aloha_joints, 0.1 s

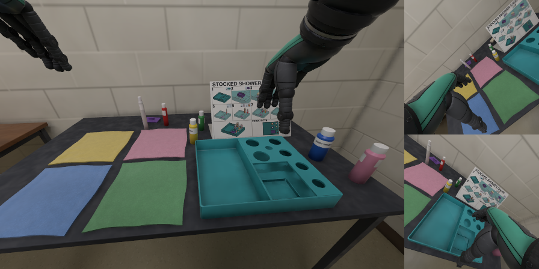R joints 107 39 -50 114 72 -115 62, 469 -117 303, 0 0 -100, 100 0 0, 96, tips 15 -12 123, 21 106 124, 4 106 125, -13 107 122, -28 104 102. L joints 122 63 -50 107 89 -115 42, 425 282 391, 0 0 -100, -100 0 0, 96, tips 15 12 123, 21 -106 124, 4 -106 125, -13 -107 122, -28 -104 102. Torso joints 170. Base. Head 3 18. Camera 194 6 415, 86 5 -51, 5 -100 -1
[2.129, 1.092, -0.869, 1.870, 1.557, -2.016, 0.725, 1.00, 0.015, 0.012, 0.123, 0.021, -0.106, 0.124, 0.004, -0.106, 0.125, -0.013, -0.107, 0.122, -0.028, -0.104, 0.102, 1.859, 0.678, -0.874, 1.995, 1.260, -2.012, 1.090, 1.00, 0.015, -0.012, 0.123, 0.021, 0.106, 0.124, 0.004, 0.106, 0.125, -0.013, 0.107, 0.122, -0.028, 0.104, 0.102, 0.170, 0.000, 0.000, 0.000, 0.049, 0.315]

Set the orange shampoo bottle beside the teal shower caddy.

[2.129, 1.089, -0.871, 1.869, 1.555, -2.016, 0.726, 1.00, 0.015, 0.012, 0.123, 0.021, -0.106, 0.124, 0.004, -0.106, 0.125, -0.013, -0.107, 0.122, -0.028, -0.104, 0.102, 1.857, 0.680, -0.873, 1.994, 1.260, -2.010, 1.088, 1.00, 0.015, -0.012, 0.123, 0.021, 0.106, 0.124, 0.004, 0.106, 0.125, -0.013, 0.107, 0.122, -0.028, 0.104, 0.102, 0.170, 0.005, -0.042, 0.105, 0.049, 0.316]
